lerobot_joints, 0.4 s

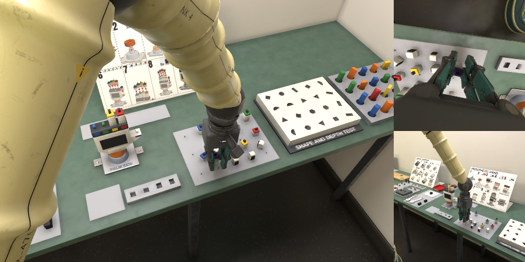R joints 139 22 -25 104 2 -31 -43, 634 -591 56, 0 0 -100, -14 99 0, 20. Torso joints 605. Base. Camera 185 -496 751, 62 -5 -78, -6 -100 2
{"j1.pos": 138.8, "j2.pos": 22.5, "j3.pos": -25.0, "j4.pos": 103.6, "j5.pos": 2.1, "j6.pos": -30.5, "j7.pos": -43.1, "grip.pos": 18, "t1.pos": 604.8, "forward.pos": 0.0, "left.pos": 0.0, "turn_left.pos": 0.0}

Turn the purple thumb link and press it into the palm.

{"j1.pos": 143.9, "j2.pos": 19.7, "j3.pos": -21.4, "j4.pos": 104.9, "j5.pos": -4.2, "j6.pos": -35.0, "j7.pos": -51.0, "grip.pos": 11, "t1.pos": 604.8, "forward.pos": 0.1, "left.pos": 0.0, "turn_left.pos": 0.0}
